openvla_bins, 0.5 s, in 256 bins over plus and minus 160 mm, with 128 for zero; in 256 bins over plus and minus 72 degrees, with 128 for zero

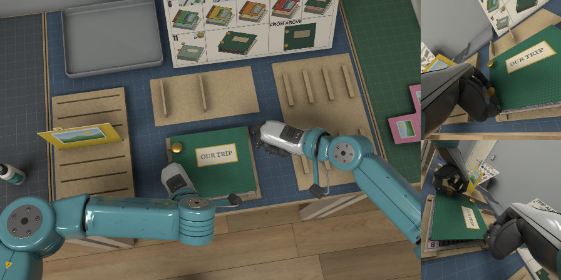R 108 11 937, -33 19 92, -79 -58 -17, 0, tips 21 44 80, 18 46 124, 6 43 74. L -67 107 946, 0 29 96, 52 81 -25, 8, tips 19 -31 106, 19 -62 108, 7 -45 63. Base. Camera 979, 0 -30 -95

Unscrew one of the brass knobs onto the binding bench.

128 128 128 128 128 128 0 128 128 128 128 128 128 128 128 128 128 129 130 128 128 128 33 127 141 134 127 114 134 128 128 128 128 128 128
